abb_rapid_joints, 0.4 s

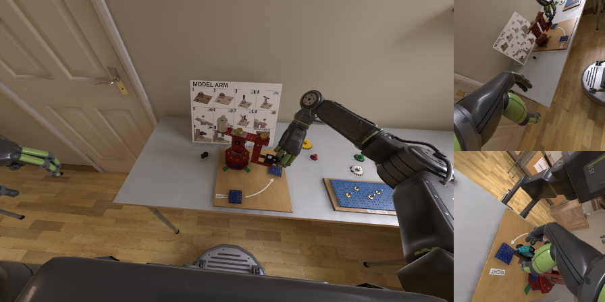R joints 73 34 -75 68 112 -105 -133, 473 -179 917, 7 25 -97, -96 27 0, 45, tips 15 17 124, 24 77 125, 6 77 125, -10 40 66, -21 40 59. L joints 89 124 -72 116 125 -79 -47, 229 468 1080, -1 -1 -100, -76 65 0, 61, tips 15 -9 125, 24 -85 125, 7 -84 125, -10 -40 66, -22 -40 59. Torso joints 431. Base. Head 5 50. Camera 98 8 1395, 63 5 -77, 8 -100 0
T_ROB_R: MoveAbsJ [73.4,33.9,-74.9,67.6,112.1,-104.8,-132.7], vmax, fine, tool0;
T_ROB_R: g_MoveTo 44.5;
T_ROB_R: Set_thumb [15.3,17.1,123.9];
T_ROB_R: Set_index [23.6,76.5,125.3];
T_ROB_R: Set_middle [6.2,76.7,125.4];
T_ROB_R: Set_ring [-9.9,40.3,65.9];
T_ROB_R: Set_little [-21.1,39.5,59.1];
T_ROB_L: MoveAbsJ [88.6,123.5,-72.2,115.5,125.2,-79.2,-46.6], vmax, fine, tool0;
T_ROB_L: g_MoveTo 60.8;
T_ROB_L: Set_thumb [15.3,-8.7,124.5];
T_ROB_L: Set_index [23.6,-84.5,125.2];
T_ROB_L: Set_middle [6.5,-84.4,124.9];
T_ROB_L: Set_ring [-9.8,-40.0,65.8];
T_ROB_L: Set_little [-21.8,-39.5,59.3];
Set_torso [431.0];
Set_base [0.0,0.0,0.0];
Set_head [4.8,50.4];

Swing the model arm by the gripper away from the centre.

T_ROB_R: MoveAbsJ [76.0,49.0,-70.8,83.9,118.4,-96.6,-104.6], vmax, fine, tool0;
T_ROB_R: g_MoveTo 44.7;
T_ROB_R: Set_thumb [15.4,17.2,123.9];
T_ROB_R: Set_index [23.5,76.9,125.0];
T_ROB_R: Set_middle [6.1,77.1,125.3];
T_ROB_R: Set_ring [-10.0,40.1,65.5];
T_ROB_R: Set_little [-21.6,39.5,58.4];
T_ROB_L: MoveAbsJ [88.6,123.6,-72.2,115.7,125.2,-79.2,-46.6], vmax, fine, tool0;
T_ROB_L: Set_thumb [15.4,-8.7,124.5];
T_ROB_L: Set_ring [-9.9,-40.1,65.2];
T_ROB_L: Set_little [-21.4,-39.5,58.6];
Set_base [0.0,-0.1,0.0];
Set_head [4.6,50.4];
